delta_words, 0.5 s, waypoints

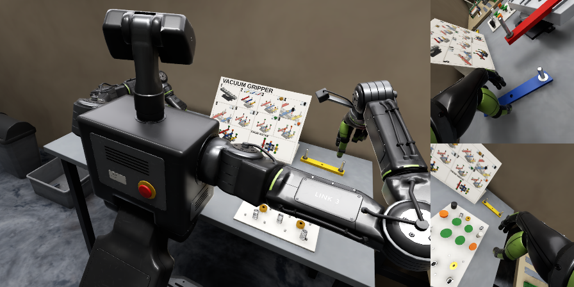R 386 395 643, 0 100 0, 44 0 90, 45, tips 15 17 124, 24 77 126, 6 77 126, -10 40 66, -22 39 59. L -147 617 1147, 0 100 0, -90 0 43, 45, tips 15 -17 125, 24 -77 125, 7 -77 125, -10 -40 66, -21 -39 60. Base. Camera 660, 3 53 85, 100 -6 0

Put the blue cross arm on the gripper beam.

R right 0 open 1t500500500i500500500m500499500r500500500l500500499 L down 35 near 5 cw 1 open 1t500500500i500500500m500501500r500500500l500500500 B500500500
